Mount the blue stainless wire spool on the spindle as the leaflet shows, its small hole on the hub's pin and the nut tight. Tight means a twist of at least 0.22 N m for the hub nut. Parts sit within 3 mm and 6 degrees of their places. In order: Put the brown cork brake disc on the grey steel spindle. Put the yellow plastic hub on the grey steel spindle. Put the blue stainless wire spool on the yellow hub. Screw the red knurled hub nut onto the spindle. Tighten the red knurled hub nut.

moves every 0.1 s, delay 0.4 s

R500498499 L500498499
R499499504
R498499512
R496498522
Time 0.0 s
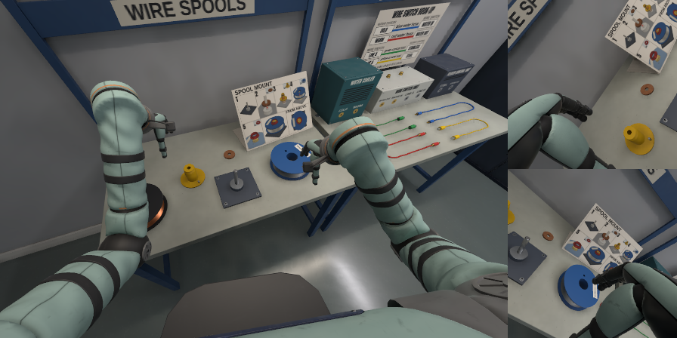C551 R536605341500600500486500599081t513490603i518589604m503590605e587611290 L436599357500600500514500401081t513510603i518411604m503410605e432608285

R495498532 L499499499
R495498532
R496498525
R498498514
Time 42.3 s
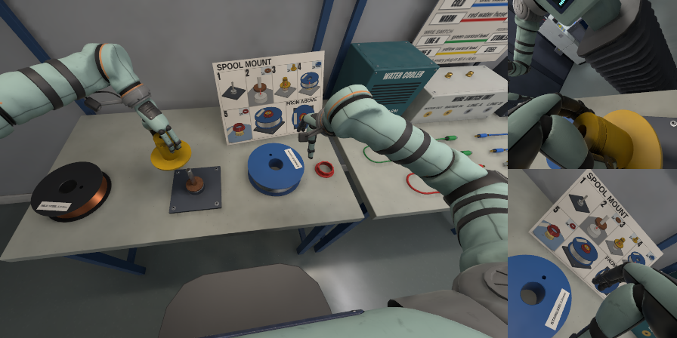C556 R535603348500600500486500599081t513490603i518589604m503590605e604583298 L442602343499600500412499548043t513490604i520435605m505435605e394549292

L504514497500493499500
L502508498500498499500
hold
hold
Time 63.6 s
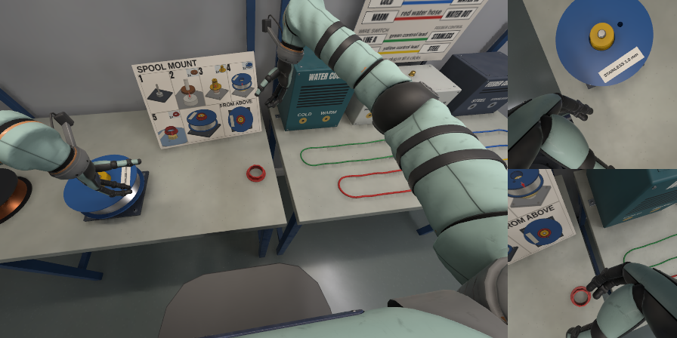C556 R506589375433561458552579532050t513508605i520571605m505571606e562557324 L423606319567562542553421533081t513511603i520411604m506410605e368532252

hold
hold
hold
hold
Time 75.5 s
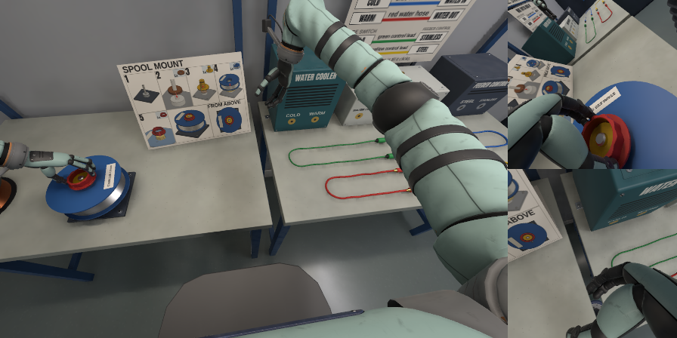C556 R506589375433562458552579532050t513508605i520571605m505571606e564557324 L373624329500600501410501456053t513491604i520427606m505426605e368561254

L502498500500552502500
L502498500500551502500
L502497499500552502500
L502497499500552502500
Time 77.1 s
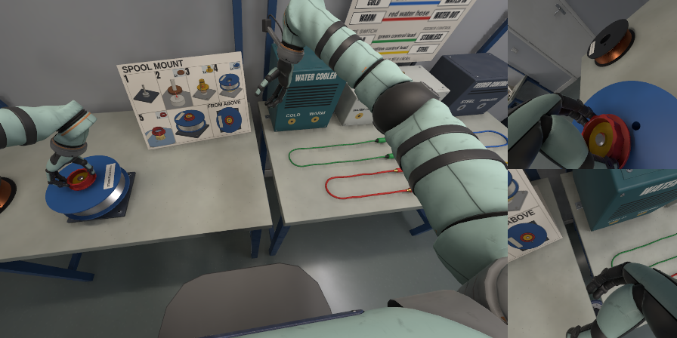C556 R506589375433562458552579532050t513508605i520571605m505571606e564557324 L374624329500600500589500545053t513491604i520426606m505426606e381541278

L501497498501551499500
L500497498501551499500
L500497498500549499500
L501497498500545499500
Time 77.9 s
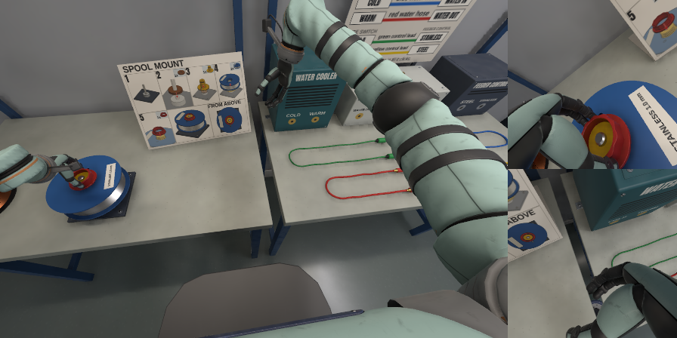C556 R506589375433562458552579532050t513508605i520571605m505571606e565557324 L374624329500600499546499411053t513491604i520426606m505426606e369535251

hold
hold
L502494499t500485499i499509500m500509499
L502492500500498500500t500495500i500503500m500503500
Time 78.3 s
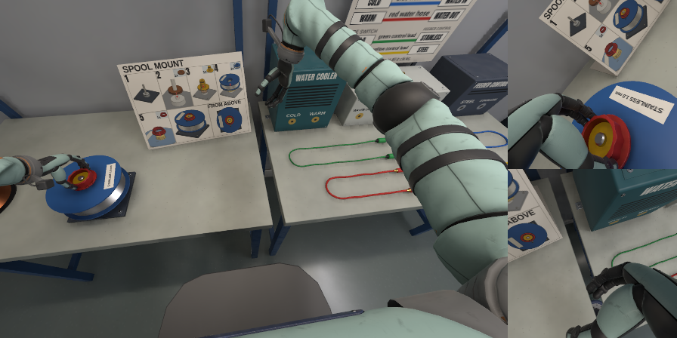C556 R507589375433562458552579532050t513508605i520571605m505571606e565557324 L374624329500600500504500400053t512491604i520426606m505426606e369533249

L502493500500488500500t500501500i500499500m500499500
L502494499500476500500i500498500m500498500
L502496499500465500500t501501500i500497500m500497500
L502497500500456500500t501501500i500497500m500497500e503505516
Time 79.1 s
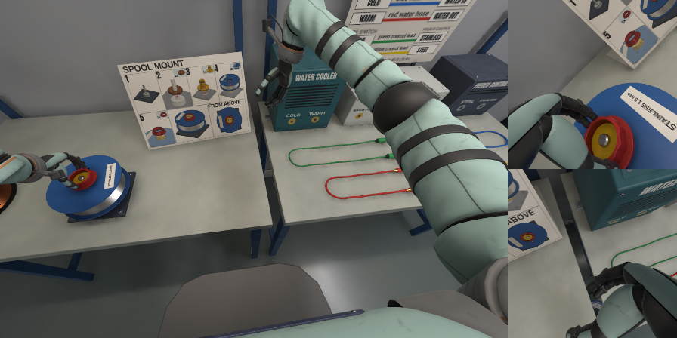C556 R506589375433562458552579532050t513508605i520571605m505571606e564557324 L374623329501600500536499407057t512494604i521425606m505425606e368535249

L502498498499447501500i499503500
L502499498499447501500
L502499498499447500500
L502499499499447500500
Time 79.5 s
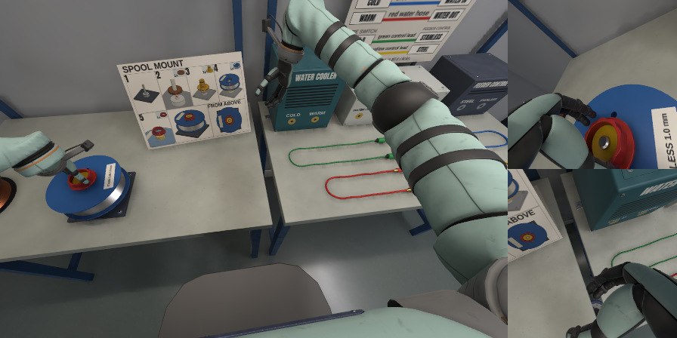C556 R506589375433562458552579532050t513508605i520571605m505571606e564557324 L373623329501600501591499458067t512500605i521419606m505421606e372536261

L501499499498447500500
L501499498499447500500
L502498498500448500500
L502498498500448500500
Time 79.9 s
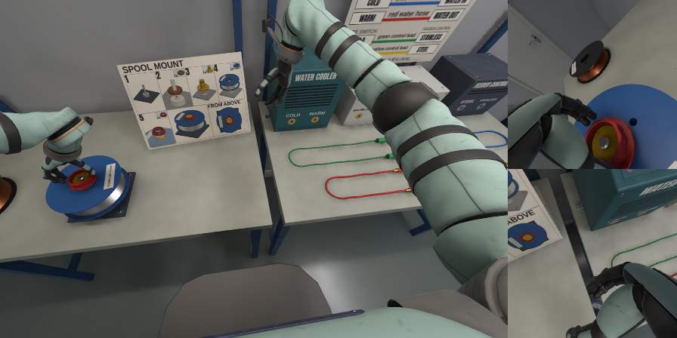C556 R506589375433562458552579532050t513508605i520571605m505571606e564557324 L373623329501600501593499536066t513500605i520422606m505421606e379540275

L501498499499449500500
L501499499499449500500
L501499498500448500500
L501498498500448500500
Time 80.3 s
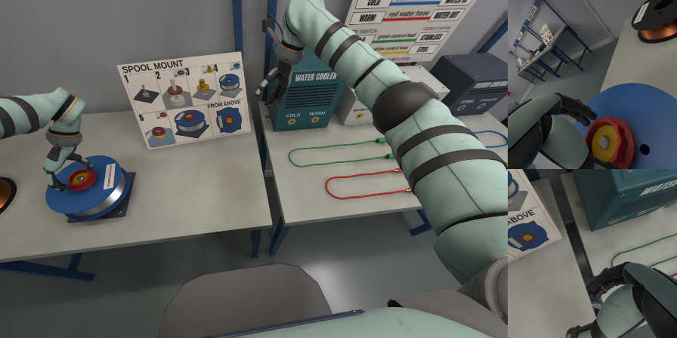C556 R506589375433562458552579532050t513508605i520571605m505571606e564557323 L373623329501600500547499589066t513500605i520422606m505421606e385547284

L500498497500448500500
L500499497500448500500
L501499497501449500500
L501498497501449501500
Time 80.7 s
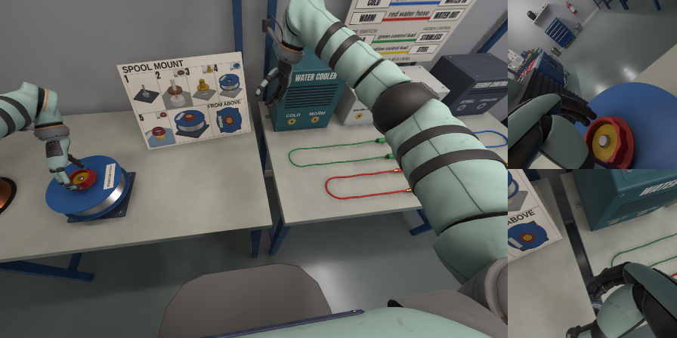C556 R506589375433562458552579532050t513508605i520571605m505571606e564557323 L374623329501600500460500591066t513500605i520422606m505421606e389555287

L501497498501448501500e470506448
L501496499501447500500
L501496499502447500500
L502497499502448500500
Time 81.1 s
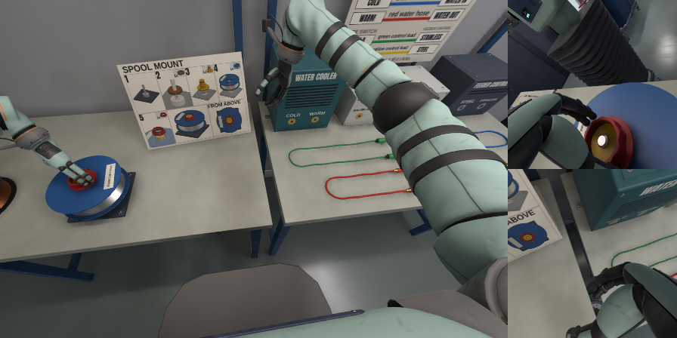C556 R506589375433562458552579532050t513508605i520571605m505571606e564557323 L374623329500600499407501536066t513500605i520422606m505421606e380559277

L502497499502449500500
L502497500502452500500
L503497500502461500500
L503497500502471500500
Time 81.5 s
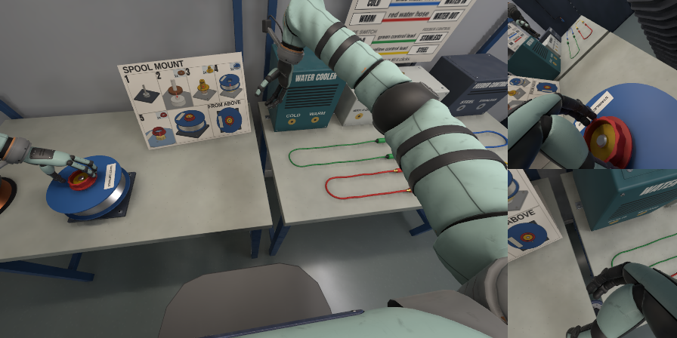C556 R506589375433562458552579532050t513508605i520571605m505571606e564557324 L373623329499600498410499457066t513500605i520422606m505422606e369560255

L503497500502484500500
hold
hold
hold
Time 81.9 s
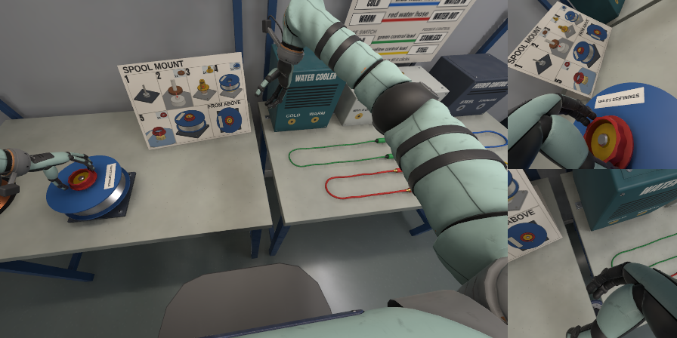C556 R506589376433562458552579532050t513508605i520571605m505571606e564557324 L373623330500600499459499409066t513500605i520422606m505422606e365552242

L501499498t500498500i500501500m500502500
L501500498t500495500i500503500m500504500
L501500499
L501500499t500496500i500503500m500505500
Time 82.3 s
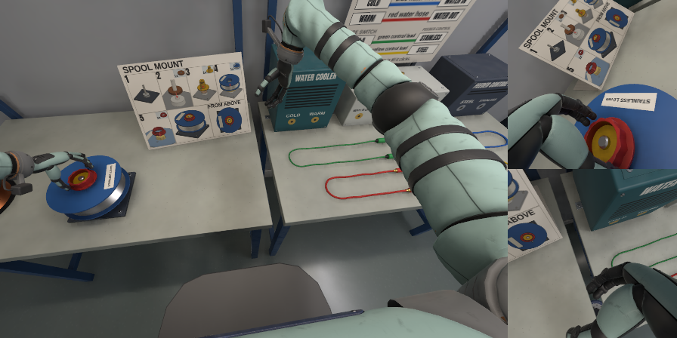C556 R506589375433562458552579532050t513508605i520571605m505571606e564557324 L374623330500600500472500404066t513500605i520422606m505422606e365550240

L501500499t500496500i500503500m500505500
L501500499t500496500i500503500m500505500
L502500499t500499500i500503500m500499500
L502501499500502500500i500499500m500501500
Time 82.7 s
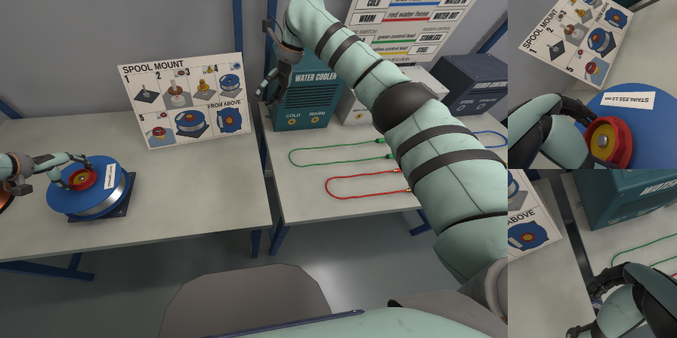C556 R506589375433562458552579532050t513508605i520571605m505571606e564557324 L374624330500600500472501404060t513497605i520424606m505425606e365550240

L501501499500512500500t500492500i500502500m500504499
L501499499500523500500t501484499i500505500m500509498
L501498499500535500500t501480498i500509500m500511498
L501499499500545501500
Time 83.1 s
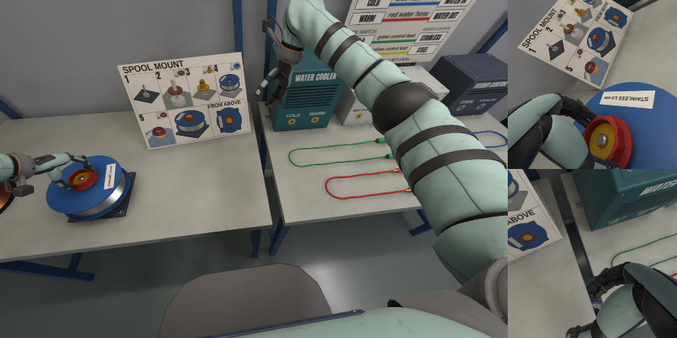C556 R506589375433562458552579532050t513508605i520571605m505571606e564557324 L373624330500600501472501404056t513495605i520427606m505427606e365551240

L501498499500550501500t501481497i499510499m501512498
L502498499500552500500
L502499499500553500500
L502499499500553501500
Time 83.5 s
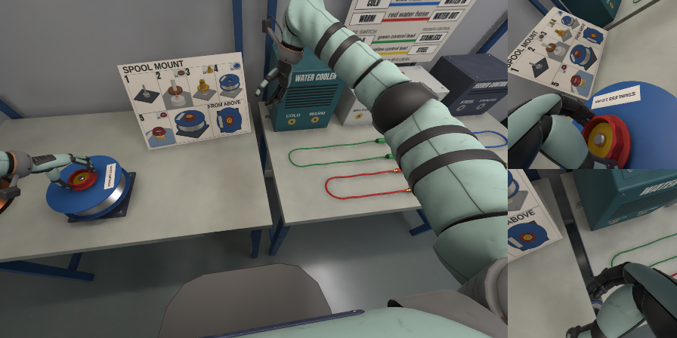C556 R506589375433562458552579532050t513508605i520571605m505571606e564557324 L373625329501600500443500418053t513492605i520427606m504427605e365556244

L502498498500553502500
L501498498500553502500
L501497499500553501500
L501497499500553502500
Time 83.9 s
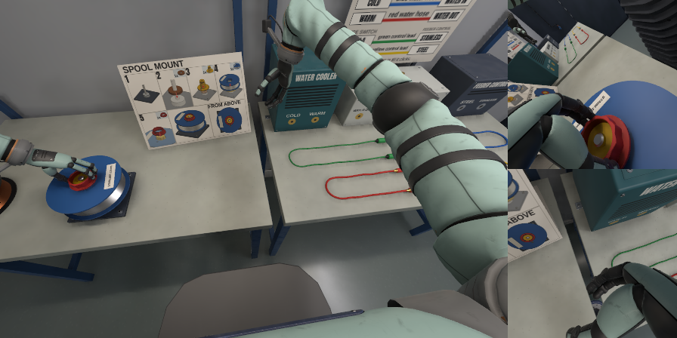C556 R506589375433562458553579532050t513508605i520571605m505571606e564557324 L374625329501600501402501482053t512493604i520428605m505428605e371562261

L501497498500553502500
L501497498500554502500
L501497498500554502500
L500497498500553502500
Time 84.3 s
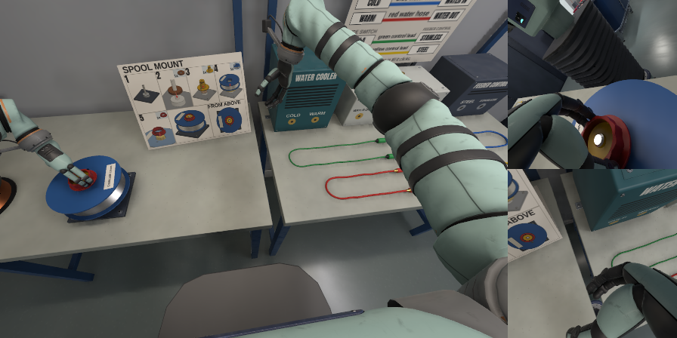C556 R506589375433562458552579532050t513508605i520571605m505571606e564557323 L374625329502600501418501558053t513493604i520428605m505428605e384560282

L500497498500553502500
L500496498500554502500
L500497498501553501500
L500497499501552500500
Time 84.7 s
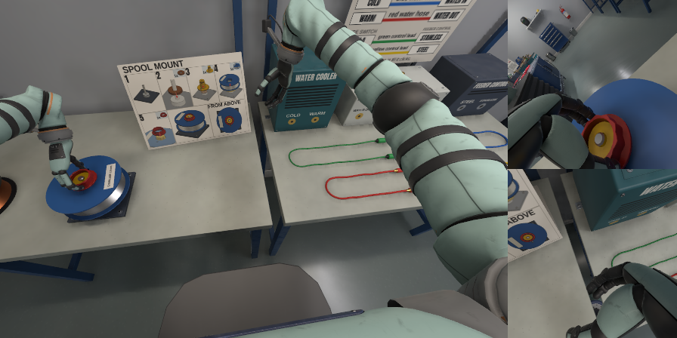C556 R506589375433562458552579532050t513508605i520571605m505571606e564557324 L374625329502600501485500599053t514493604i520428605m505428605e389555287

L500496499500552500500
L501496499500552500500
L501497499500552500500
L500496499501552500500
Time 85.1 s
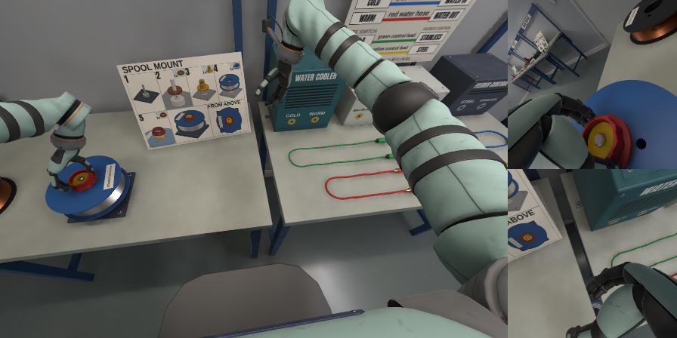C556 R506589375433561458552579532050t513508605i520571605m505571606e564557323 L374625329500600500553500585053t514493604i520428605m505428605e384546282

L501496499501552499500t500479498i500508500
L501496499500552499500
L501496499501552500500
L501496499501552500500
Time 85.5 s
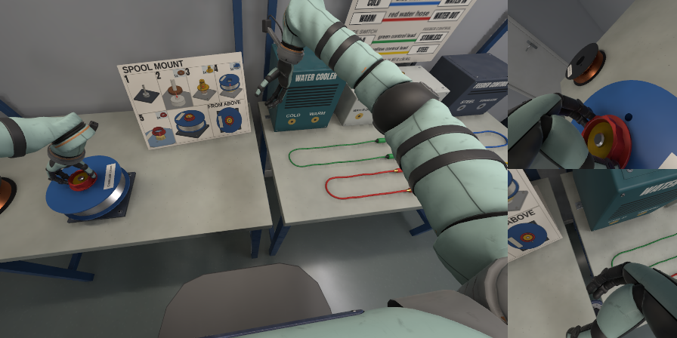C556 R506589375433562458552579532050t513508605i520571605m505571606e564557324 L374625329500600499599500511053t513493604i520428605m505428605e378539273

L501496499500550499500
L501496499500547499500
L501497499501539499500
L501496499501529499500
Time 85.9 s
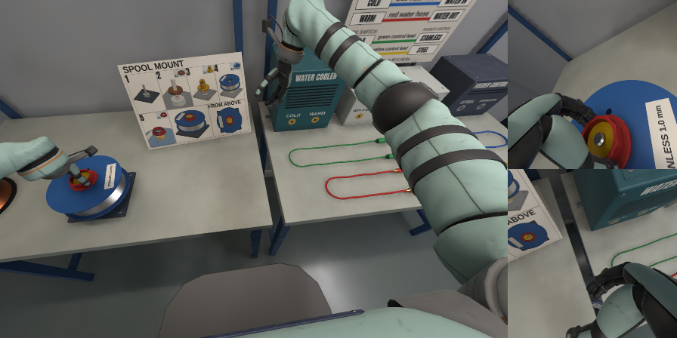C556 R506589375433562458552579532050t513508605i520571605m505571606e565557324 L374625329500600500577500436053t513493604i520428605m505428605e371536258

L501496499501516499500
L501496500
hold
hold
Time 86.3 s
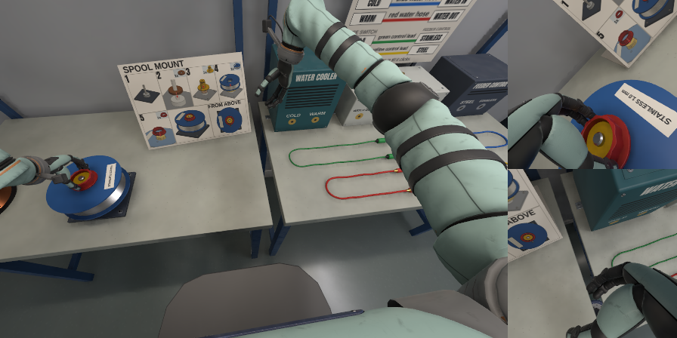C556 R507589375433562458552579532050t513508605i520571605m505571606e565557324 L374625329500600499518499402052t512492605i520427605m505427605e369535249

L501494499t501485499i499507500m500509499
L502492499500498500500t500495500i499502500m500503500
L502493499500488500500t500501500i500499500m500499500
L502494498500476501500t500501500i500498500m500498500
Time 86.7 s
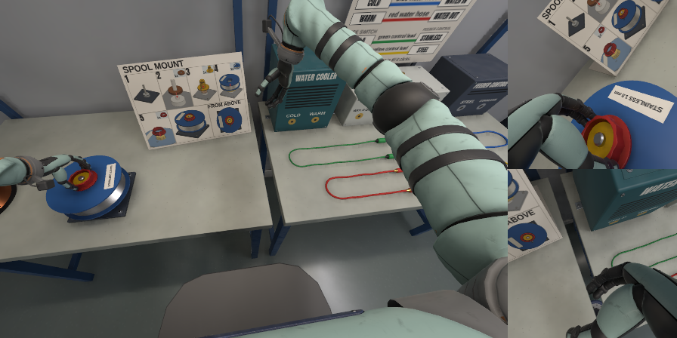C556 R507589375433562458552579532050t513508605i520571605m505571606e565557324 L374625329501600500503500400052t512492605i521428605m505428605e369533250

L502495498500464501500t500501500i500498500m500498500
L501497499500455500500t501502500i500497500m500498500e504505518
L501499500500450500500t501505500i500495500m500495500
L500499500500448501500m500495500
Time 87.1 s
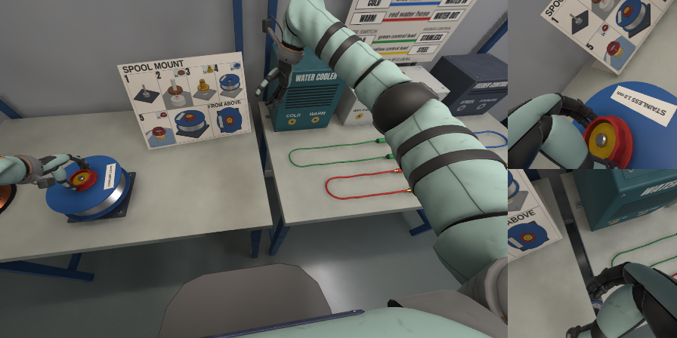C556 R506589375433562458552579532050t513508605i520571605m505571606e565557323 L374624329501600500511500401055t512494605i520427605m505427606e369533249

L501499499499447501500i500498500m500497500
L502499498499447501500i499500500m500500499
L502499497499447501500m500501500
L502499498499447500500m500501500
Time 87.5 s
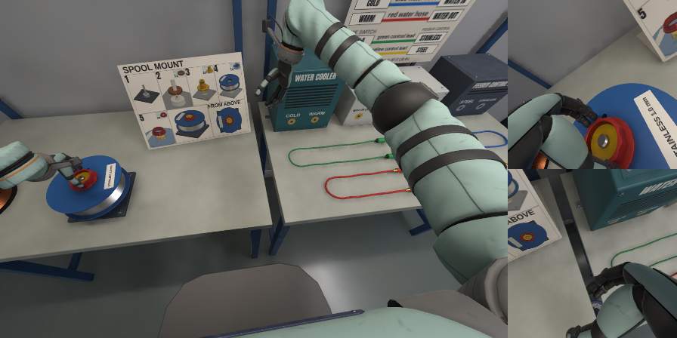C556 R506589376433562458552579532050t513508605i520571605m505571606e564557324 L373623330501600500567499426060t512496605i521423605m505424606e369535255

L502499498499447500500i500501500
L501499498498447500500
L501498499498447500500
L502499499499447500500
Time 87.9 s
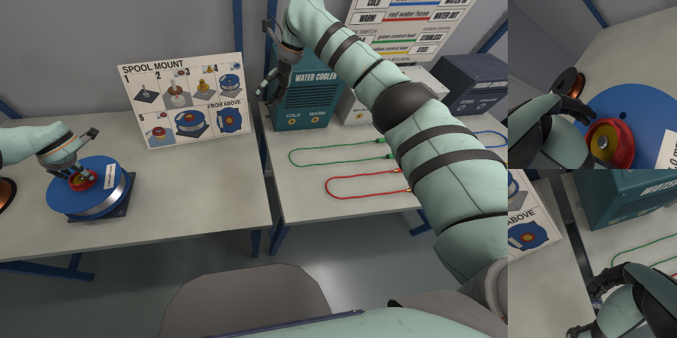C556 R506589375433562458552579532050t513508605i520571605m505571606e564557324 L373623329501600501600499497066t513500605i520421605m505421605e375538269

L502499498500448500500
L501498498500448500500
L501498498499448500500
L501499498499448500500
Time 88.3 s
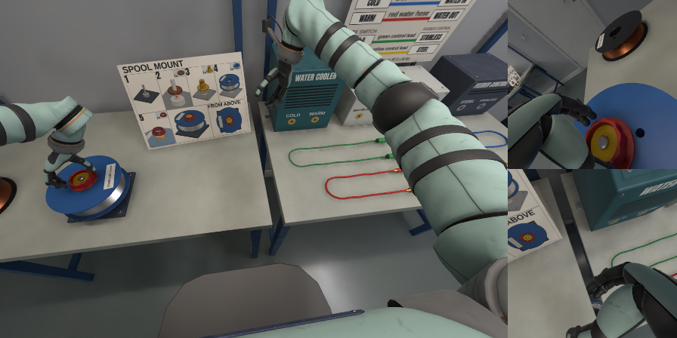C556 R506589375433562458552579532050t513508605i520571605m505571606e564557324 L373623329501600500571499570066t513500605i520422605m505422605e382544281

L501498499500448500500
L501498498500449500500
L501499497500449500500
L501499497500448501500
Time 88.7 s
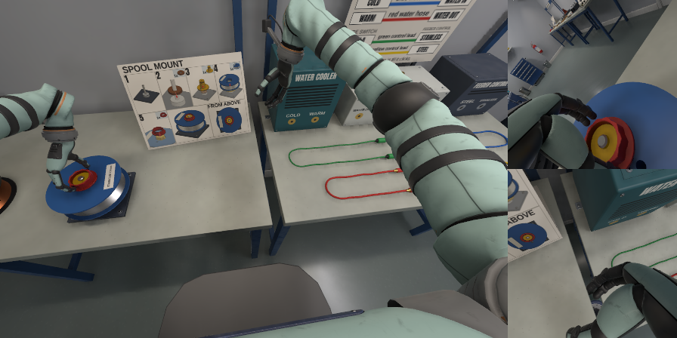C556 R506589375433562458552579532050t513508605i520571605m505571606e564557324 L373623329501600500499500600066t513500605i520422605m505422605e388552287

L501499497500448501500
L501498497501448500500
L501497498502448500500
L501496499502448500500
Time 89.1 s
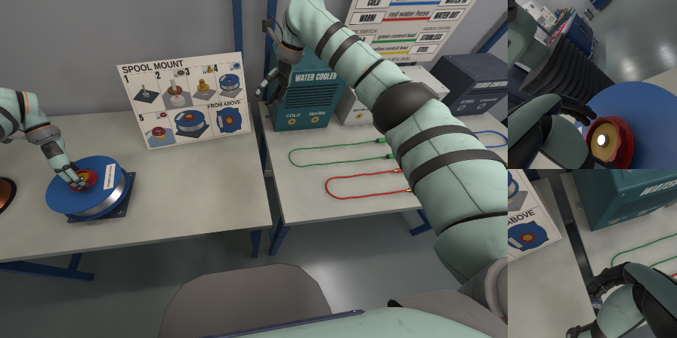C556 R506589375433562458552579532050t513508605i520571605m505571606e564557323 L374624329501600500428501569066t513500605i520422605m505422605e387559285

L501496499501447500500
L502497499501448500500
L502497499502450500500
L502497499502452500500
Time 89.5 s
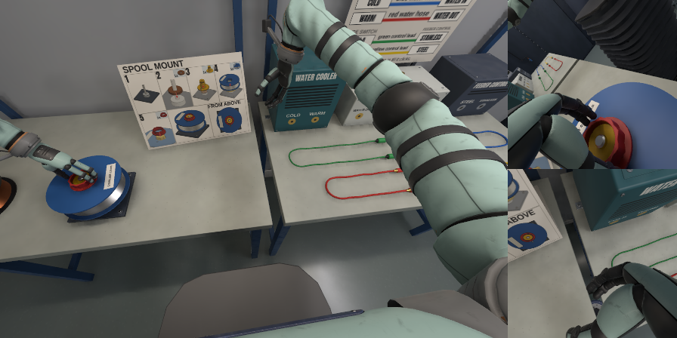C556 R506589375433562458552579532050t513508605i520571605m505571606e564557324 L374624329500600499400500496066t513500605i520422605m505422605e373560266

L503497499502460500500
L503497500502471500500
L503497500502485500500
hold
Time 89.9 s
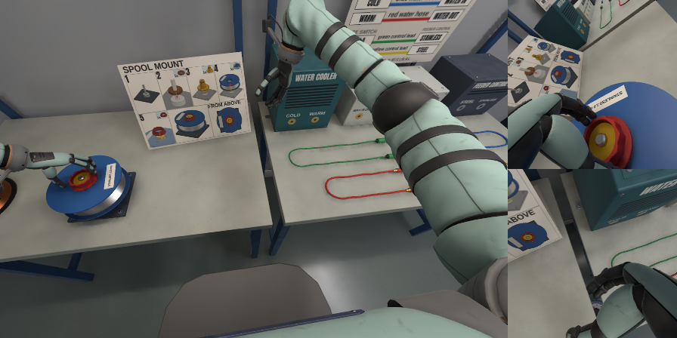C556 R506589375433562458552579532050t513508605i520571605m505571606e564557324 L373624329500600498432499426066t513500605i520422605m505422605e366556246

hold
L501498499500500500500
hold
L502498499
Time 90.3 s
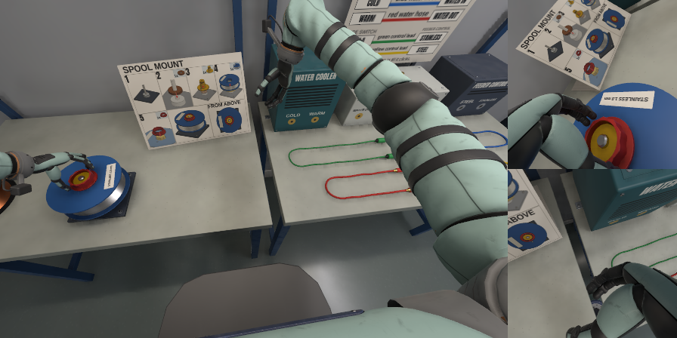C556 R506589375433562458552579532050t513508605i520571605m505571606e564557324 L373623330501600500472500404066t513500605i520422605m505422605e365550241

Lt500498500i500502500m500503500
L501499499t500496500i500504500m500505500
L501500499i500504500
L501500499t500496500i500504500m500505500
L501500499t500496500i500505500m500505500
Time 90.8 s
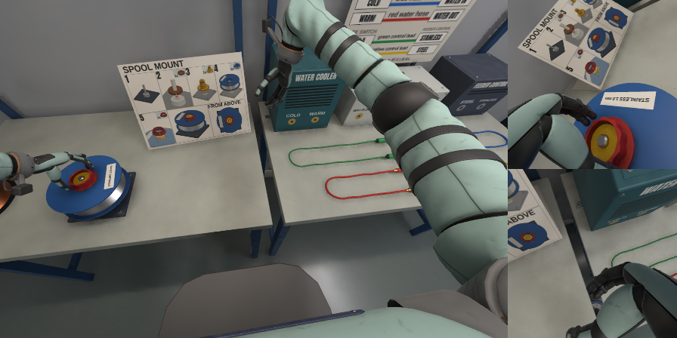C556 R506589375433562458552579532050t513508605i520571605m505571606e564557324 L374623330501600500472500404066t513500605i520422605m505422605e365550241

L501501499t500496500m500505500
L501501498t500501500i500499500m500501500
L501501498t500493500i500502500m500503499
L501502499500502500500t501485500i499506500m500507499
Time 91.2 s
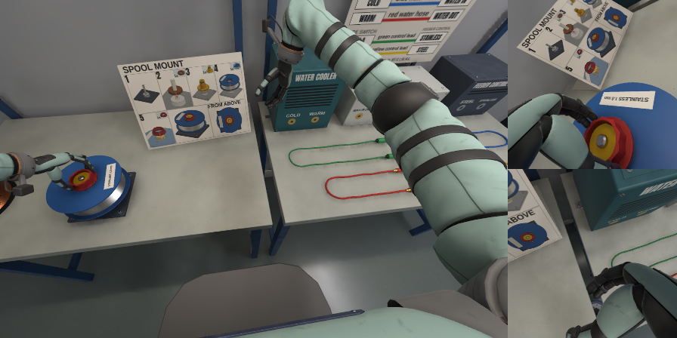C556 R506589375433562458552579532050t513508605i520571605m505571606e564557324 L374624330501600500472500404058t513496605i520426605m505426605e365550241

L501501499500512500500t501480498i499510499m500510498
L501500499500523501500
L501500499500535501500t501481498i499511500m500511499
L501500499500545500500i499511500
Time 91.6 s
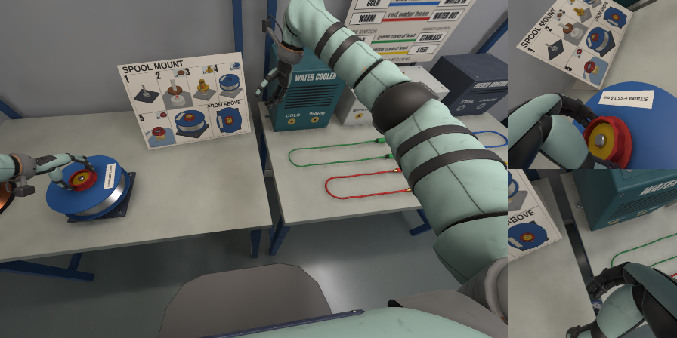C556 R506589375433562458552579532050t513508605i520571605m505571606e564557324 L373625330501600500472500404056t513496605i520427605m505427605e365550241

L501500499500550500500
L501500499500552500500t500481498
L501500499499553500500
L502500499499554501500
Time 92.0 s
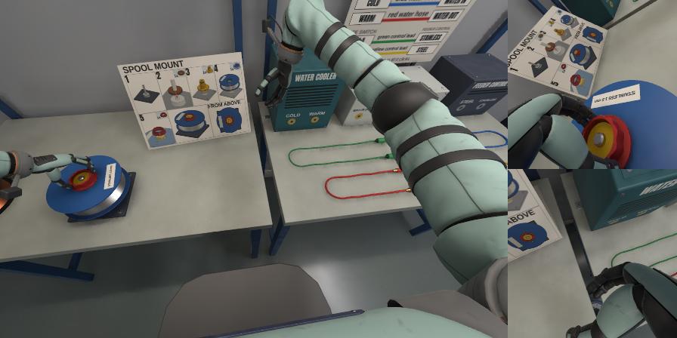C556 R506589376433562458552579532050t513508605i520571605m505571606e564557324 L373625330500600500443500418053t513493605i520428605m505428605e365555244

L502500499500554501500
L501500499500553501500
L501499499500553501500
L502499499500553501500
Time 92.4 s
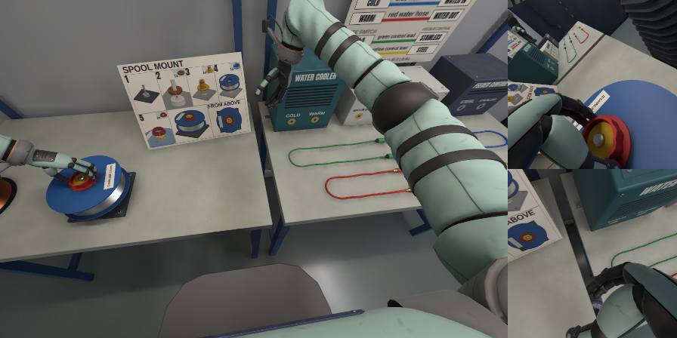C556 R506589375433562458552579532050t513508605i520571605m505571606e564557324 L373625329501600500402501481053t513493605i520428606m505428605e371561262

L502499499500553502500
L501499499500554502500
L501499498500554501500
L501499498500553501500
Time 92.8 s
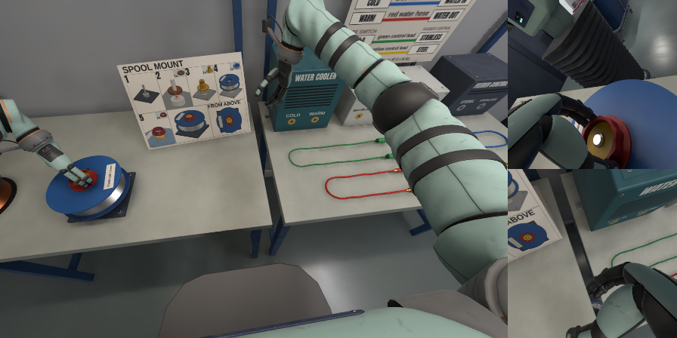C556 R506589375433562458552579532050t513508605i520571605m505571606e564557324 L373625329501600501418501558053t512494605i520429606m505428605e384560282

L501498499500553501500
L501498499500553501500
L501498499500553500500
L501498499500552500500
